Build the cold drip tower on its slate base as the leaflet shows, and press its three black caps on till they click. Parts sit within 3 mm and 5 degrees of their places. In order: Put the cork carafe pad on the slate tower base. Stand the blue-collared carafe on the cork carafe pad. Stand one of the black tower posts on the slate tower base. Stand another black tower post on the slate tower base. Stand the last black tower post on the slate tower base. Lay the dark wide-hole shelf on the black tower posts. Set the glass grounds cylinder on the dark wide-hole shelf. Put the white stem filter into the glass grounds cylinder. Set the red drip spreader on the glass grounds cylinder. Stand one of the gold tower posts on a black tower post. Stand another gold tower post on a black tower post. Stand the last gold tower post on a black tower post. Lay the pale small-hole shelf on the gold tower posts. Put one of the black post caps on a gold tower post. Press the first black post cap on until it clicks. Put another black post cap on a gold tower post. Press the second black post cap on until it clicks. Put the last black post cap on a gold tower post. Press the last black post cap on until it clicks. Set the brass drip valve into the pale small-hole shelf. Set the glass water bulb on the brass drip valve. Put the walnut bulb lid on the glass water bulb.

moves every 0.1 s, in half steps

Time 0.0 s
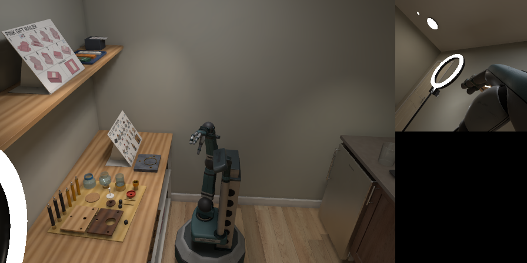C528 R509711599473554420471417453096t515488623i521606624m504606625e540791683

hold
R500498500
R500492500e500492500
R500484500e501484502
R500476500e502474503
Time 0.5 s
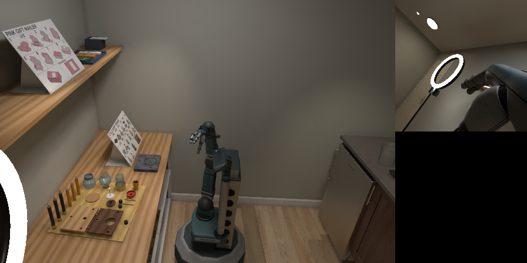C528 R509709599473554420471417453096t515488623i521606624m504606625e539789683

R500468500e501468502
R500460500e500460500
R500454500e498456494
R500446500e492454483
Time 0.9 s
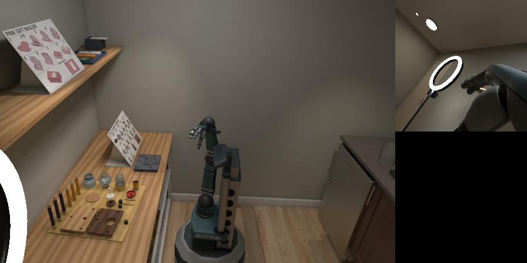C528 R509701599473554420471417453096t515488623i521606624m504606625e539781682

R500446500e493454480
R500454500e498456494
R500458500e502458503
R500460500e502458506
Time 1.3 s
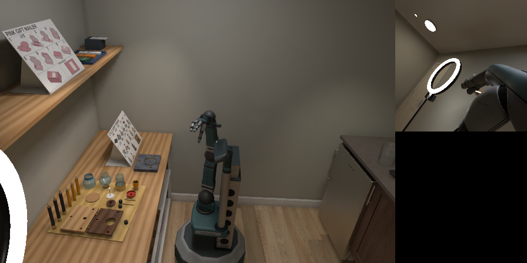C528 R509692599473554421471417453096t515488623i521606624m504606625e538772680

R500458500e501458502
R501456502e499458498
R500458500e500458500
R500458500e499458498
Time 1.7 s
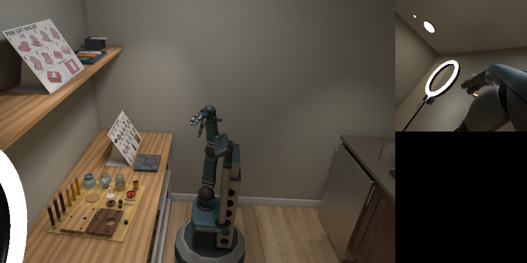C528 R509682599473554420471417453096t515488623i521606624m504606625e538763680

R500458500e500458500
R500458500e501458502
R500460500e502458506
R500458500e500458500
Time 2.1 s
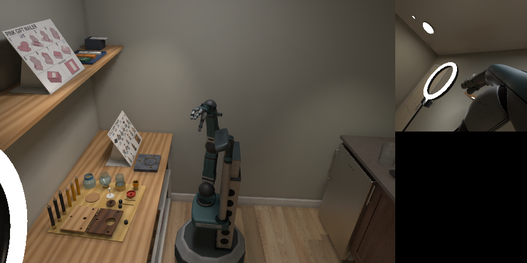C528 R509673599473554420471417453096t515488623i521606624m504606625e538754680

R500458500e499458498
R500458500e500458500
R500456500e500458500
R500458500e502458503
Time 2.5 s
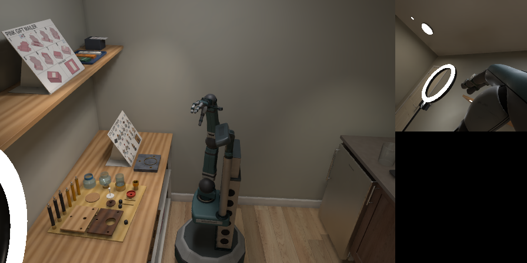C528 R509664599473554420471417453096t515488623i521606624m504606625e538745680

R500458500e501458502
R501456502e499458498
R500458500e502458503
R500458500e501458502
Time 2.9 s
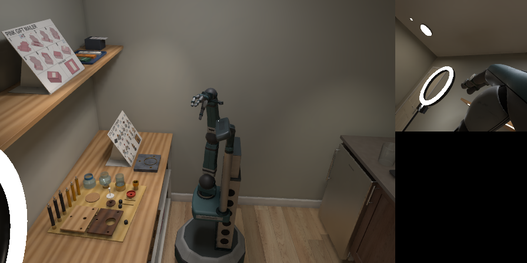C528 R509656599473554420471417453096t515488623i521606624m504606625e538736680

R498456501e500458500
R499456498e499458498
R500458500e501458502
R501460502e501458504
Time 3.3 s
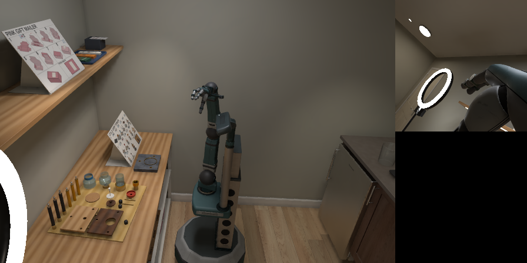C528 R509646599473554420471417453096t515488623i521606624m504606625e538727680

R500460500e502460503
R500456500e500458500
R500458500e502458503
R500466500e505460514
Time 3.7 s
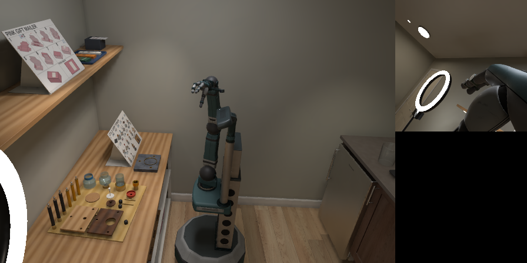C528 R509637599473554420471417453096t515488623i521606624m504606625e538718680

R500472500e508466521
R501480502e505476514
R500488500e501488504
R500496500
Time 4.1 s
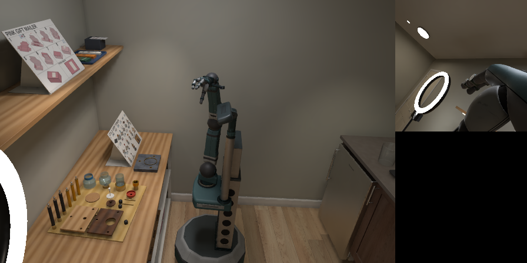C528 R509633599473554420471417453096t515488623i521606624m504606625e540712683

hold
hold
hold
hold
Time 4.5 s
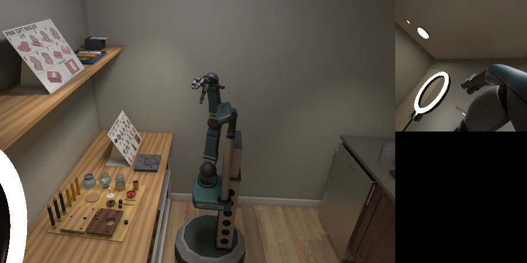C528 R509633599473554420471417453096t515488623i521606624m504606625e540712684

R500496500
R500492500e498494497
R500486500e500486500
R500478500e501476502
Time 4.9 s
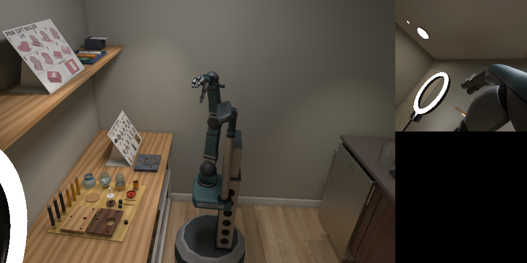C528 R509630599473554420471417453096t515488623i521606624m504606625e539711683

R500468500e501468502
R500462500e501460502
R500454500e499456496
R500448500e495454486
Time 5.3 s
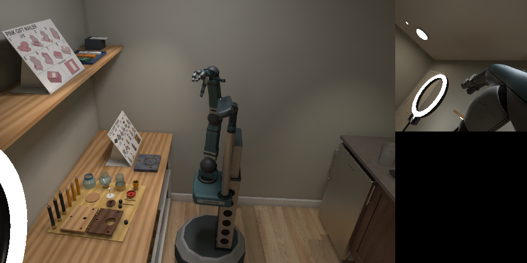C528 R509623599473554420471417453096t515488623i521606624m504606625e539703683

R499444498e492452479
R500452500e496454491
R501456502e498458497
R501458502e501460502
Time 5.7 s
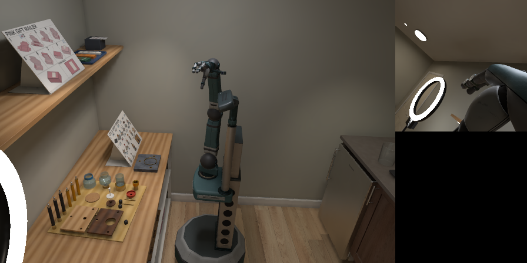C528 R509611600473554420471416453096t515488623i521606624m504606625e538693680

R499458498e501458502
R500458500e501458502
R501458502e501458502
R500458500e500458500
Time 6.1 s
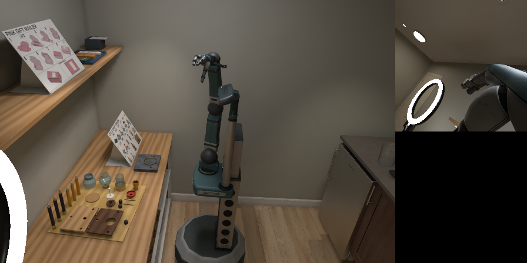C528 R509602599473554420471417453096t515488623i521606624m504606625e538684680

R500458500e500458500
R500460500e501458502
R500460500e502460503
R500456500e499458498
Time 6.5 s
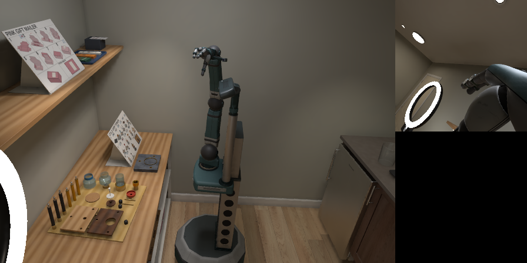C528 R509593599473554420471417453096t515488623i521606624m504606625e538676680

R500456500e500458500
R500456500e499456498
R500458500e501458502
R500456500e500456500
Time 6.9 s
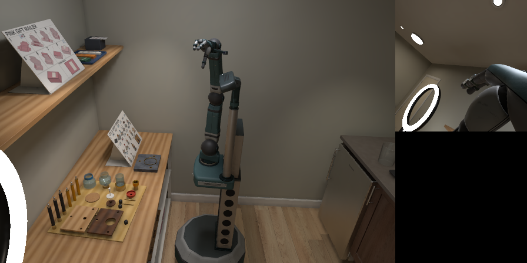C528 R509584599473554420471417453096t515488623i521606624m504606625e538666680

R500456500e499456498
R500458500e501458502
R500458500e502458503
R500458500e502458503
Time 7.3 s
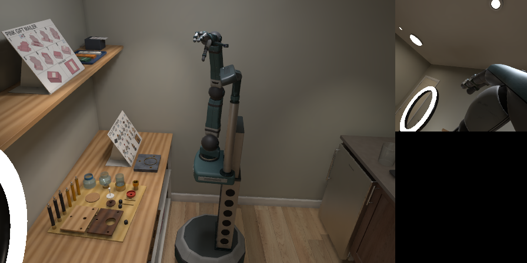C528 R509575599473554420471417453096t515488623i521606624m504606625e538657680

R500456500e499458498
R500458500e500458500
R500458500e501458502
R500456503e500458500
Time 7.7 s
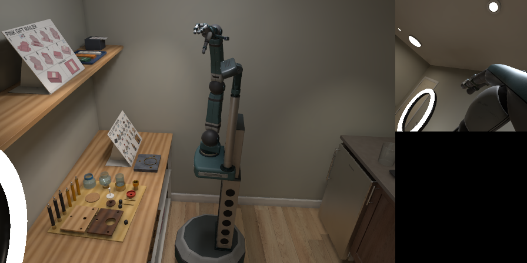C528 R509567599473554420471417453096t515488623i521606624m504606625e538648680

R500456503e500458500
R500458500e501458502
R500460500e502458506
R500464500e506460515
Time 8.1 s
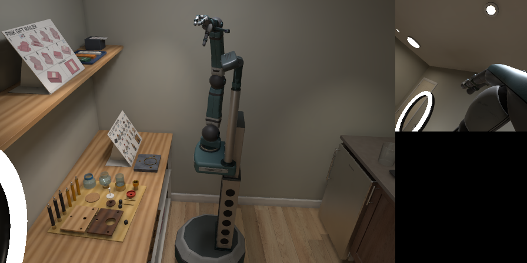C528 R509557599473554421471417453096t515488623i521606624m504606625e538639681

R500472500e508464521
R501480502e505476514
R500488500e501488502
hold
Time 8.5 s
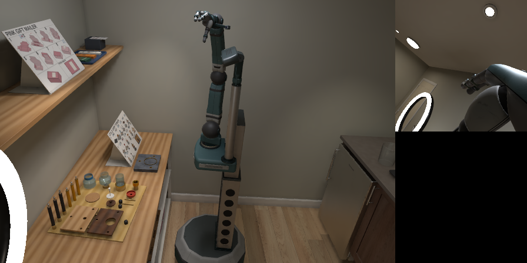C528 R509554599473554420471417453096t515488623i521606624m504606625e540634683

hold
hold
hold
hold
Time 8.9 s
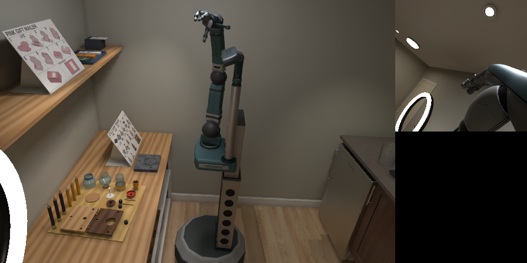C528 R509554599473554420471417453096t515488623i521606624m504606625e540634683

R500500500 B498500501
B492500508
B483500518
B472499529
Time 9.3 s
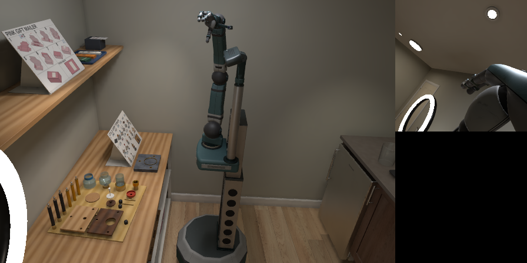C528 R515554598476554420473417452096t515488623i521606624m504606625e543634683

B461499539
B452498547
R506498501 B445497554
B440497560
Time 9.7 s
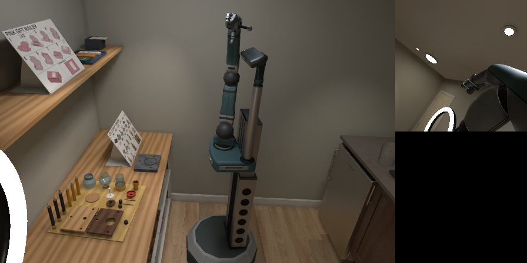C528 R542554594486554417479417449096t515488623i521606624m504606625e559634681

B435496563
B432496567
B431496568
R500500503 B430496567
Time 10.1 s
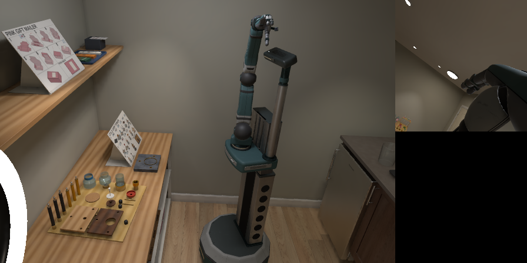C528 R590554595504554416491417446096t515488623i521606624m504606625e585634684

B433496566
B437496562
B444497556
B450497548
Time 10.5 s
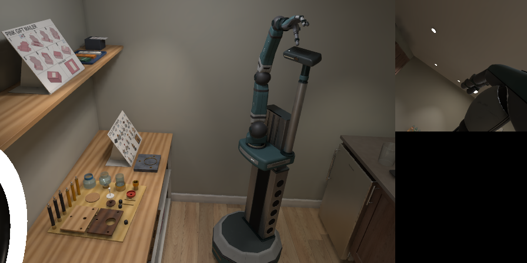C528 R629554604519554418501417445096t515488623i521606624m504606625e608634690

B458498540
B468498531
R494500499 B478499521
B489499510
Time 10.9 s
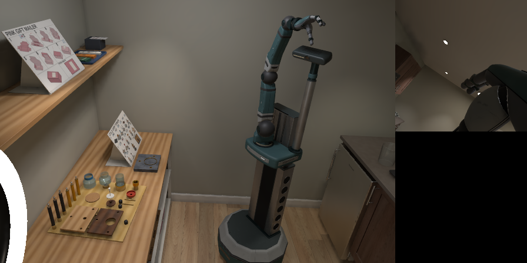C528 R646554611526554420505416445096t515488623i521606624m504606625e619634696

B499499505
B509499512
B517500525
B525500539
